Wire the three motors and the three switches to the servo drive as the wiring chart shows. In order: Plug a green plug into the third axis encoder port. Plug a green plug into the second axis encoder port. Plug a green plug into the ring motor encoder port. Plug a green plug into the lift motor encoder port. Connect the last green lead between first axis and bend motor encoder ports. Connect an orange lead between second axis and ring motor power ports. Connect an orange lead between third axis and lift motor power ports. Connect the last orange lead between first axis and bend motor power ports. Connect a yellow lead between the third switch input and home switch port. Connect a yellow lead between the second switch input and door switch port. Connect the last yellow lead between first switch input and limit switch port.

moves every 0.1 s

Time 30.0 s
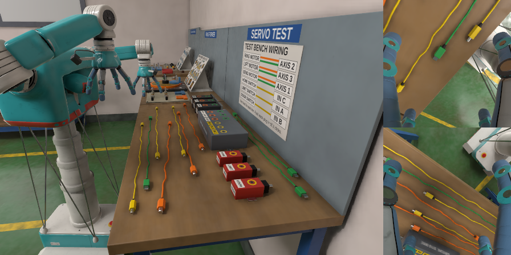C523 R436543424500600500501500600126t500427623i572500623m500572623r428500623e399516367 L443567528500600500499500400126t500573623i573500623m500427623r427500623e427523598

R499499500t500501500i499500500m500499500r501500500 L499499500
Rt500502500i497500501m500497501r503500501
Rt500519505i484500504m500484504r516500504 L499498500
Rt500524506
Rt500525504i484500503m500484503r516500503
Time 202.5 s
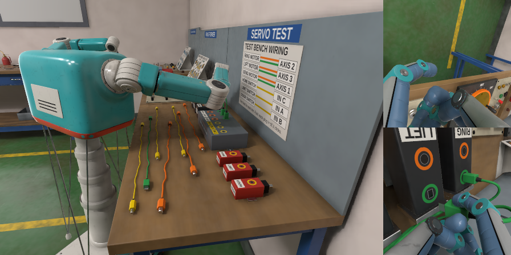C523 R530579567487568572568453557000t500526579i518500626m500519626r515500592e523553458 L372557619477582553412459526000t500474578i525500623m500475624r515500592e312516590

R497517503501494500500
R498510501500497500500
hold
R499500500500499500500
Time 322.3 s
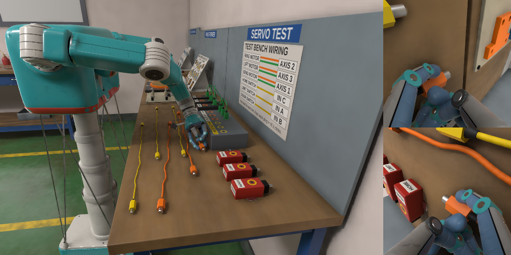C523 R512602446536570439548542577000t500526579i523500628m500517625r515500593e473519426 L489602596509571570426458552000t500474579i520500627m500481626r515500593e447517600

hold
hold
hold
hold
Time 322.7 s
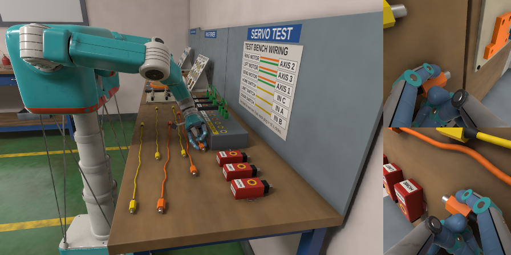C523 R512602446536570439548542577000t500526579i523500628m500517625r515500592e473519426 L489602596509571570426458552000t500474579i520500627m500481626r515500593e447517600

Ri495500497m500492498
Ri486500496m500486494
hold
Ri486500496m500487494
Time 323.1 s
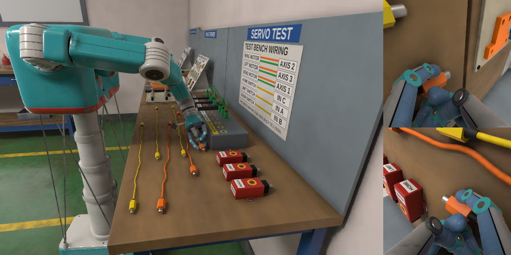C523 R512602446536570439548542577000t500526579i523500628m500516625r514500593e473519426 L489602596509571570426458552000t500474579i520500627m500481626r515500592e447517600

Rm500488495
hold
Rm500489495
hold
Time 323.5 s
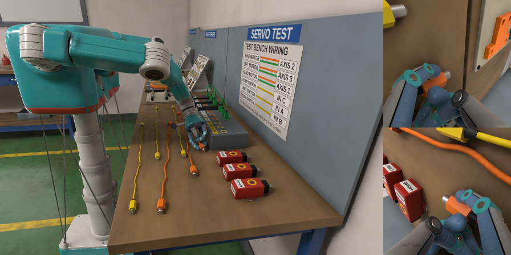C523 R512602446536570439548542577000t500526579i523500628m500516625r515500593e473519426 L489602596509571570426458552000t500474579i520500627m500481626r515500593e447517600

hold
R498492501501500501500 L498492499499499500500
R497485503501501502500 L497485498498497500500
R495478505501503503500 L495478497497495501500
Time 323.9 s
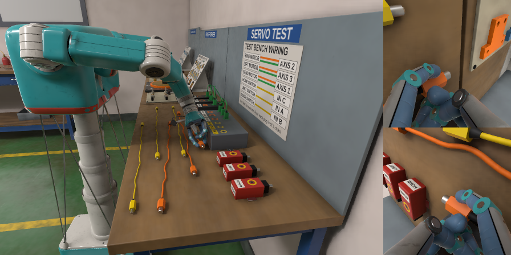C523 R512598447534571439549543576000t500526579i523500628m500516625r515500592e473517425 L488598595507572569424459550000t500474579i520500627m500481626r515500592e446515601

R493472507503504504500 L493473496495494501500
R493470507505506505500 L493471495492492500500
R494471506507508504500 L494472495491490500500
R495475505509510503500 L495476496490490499500
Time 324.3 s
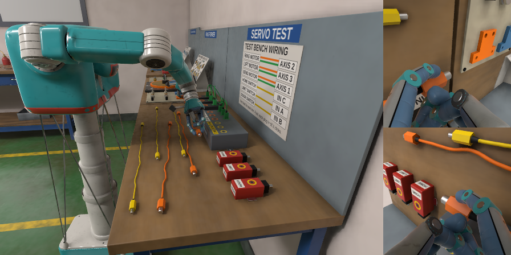C523 R509587450525577442552540575000t500526579i523500628m500516625r514500593e474510422 L485588593499579562419463546000t500474579i520500627m500481626r515500592e443508605

R496479503510511502500e501485487 L496480497489490498500
R496482501510511502500 L496483498489490498500
R497484502511511501500 L497485499489491497500
R497488501512510500500 L497488499490492497500
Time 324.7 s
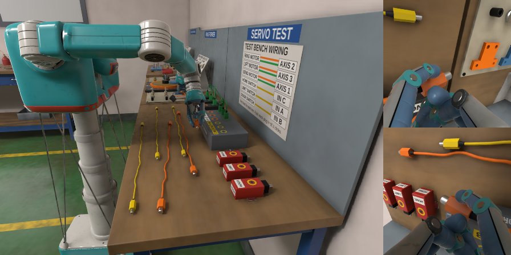C523 R507579451512588453565528570000t500526579i523500628m500515625r515500592e475505416 L484580592494589545411475538000t500474579i520500627m500481626r515500593e437503610

R497488501512510499500 L498488499490492496500
R497488502511510499500 L498487499490492495500
R498487503511510498500 L498487500490492495500
R498488504511510497500 L498488500490492495500
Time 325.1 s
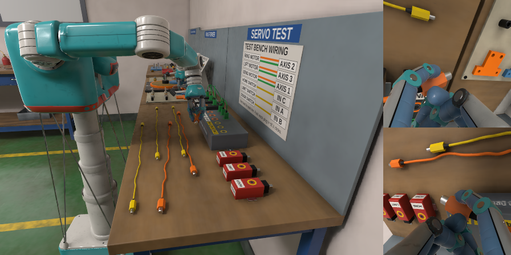C523 R507575453509594468576515563000t500526579i523500628m500515625r514500593e475502408 L484575591496595531405487529000t500474579i520500627m500481625r515500592e431500614

R498488505511510497500 L499488500490491494500
R499487507511510497500 L501488500491490493500
R500487509511511496500 L502488501492490493500
R501488511510511496500 L502489501492490493500
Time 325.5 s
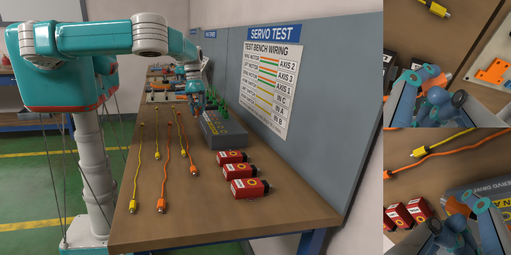C523 R506571456509598480584503553000t500526579i523500628m500515625r515500593e474501402 L484572591501598519402498518000t500474579i520500627m500481625r515500593e425497618

R502488513510511496500e499494497 L504489501492489493500
R502489515510511495500 L505489501492489493500e489496504
R503489516509511495500 L506489501492489493500
R504489517509511495500 L507489501492489493500
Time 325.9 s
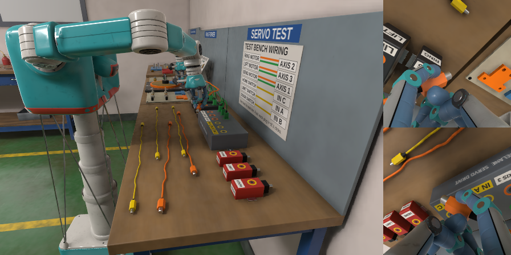C523 R508566464514599494593489536000t500526579i523500628m500515625r515500592e474499401 L488567591511599507401511498000t500474579i520500627m500481625r515500592e420496620

R505491519510511495500 L508491502492489493500
R506492520510510495500 L509492502492490492500
R506492521511509494500 L510493502492491491500
R506494521511508493500 L510494502492492490500
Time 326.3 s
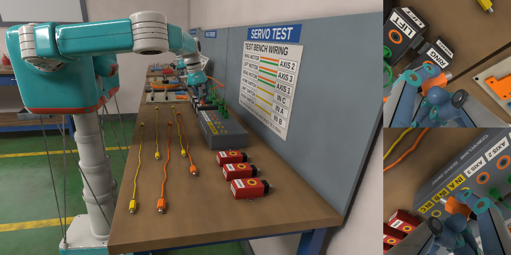C523 R511564473522597507595477519000t500526579i523500628m500515625r514500593e474499402 L493564592523597498404522481000t500474579i520500627m500481625r515500593e416495621

R507496522511507493500 L510495502491493489500
R508498524512505492500 L510499503491494488500
R509501524512504490500 L511502503492496488500
R510504524511503490500 L513504502492496488500
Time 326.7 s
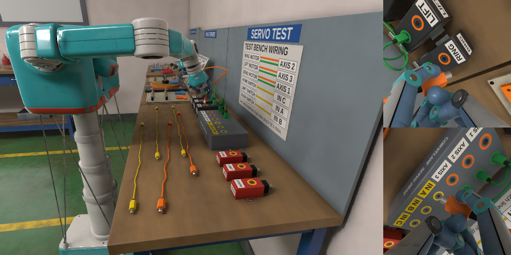C523 R516564484536591522592462506000t500526579i523500628m500515625r515500592e474503404 L498565593540591488411535470000t500474579i520500627m500481625r515500593e411496623

R511506524511503490500e501510509 L514507501492496487500e496503502
R511509524511503490500 L514511502493497486500
R511512523512502489500 L514514503493498486500
R510517519512501489500 L513518503492500487500
